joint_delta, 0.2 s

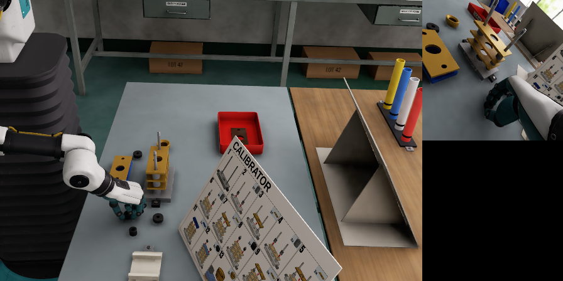R joints -18 58 97 68 -40 -19, 373 -471 816, 0 0 -100, 95 33 0, 14, tips 15 28 124, 24 58 125, 6 55 125, -10 40 66, -21 39 60. Torso joints 400. Base. Camera 498 -1347 1683, 8 81 -58, 100 -8 3

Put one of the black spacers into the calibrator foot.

R498502502500501502486t501512497i499494499m500497498r500500497l500500497
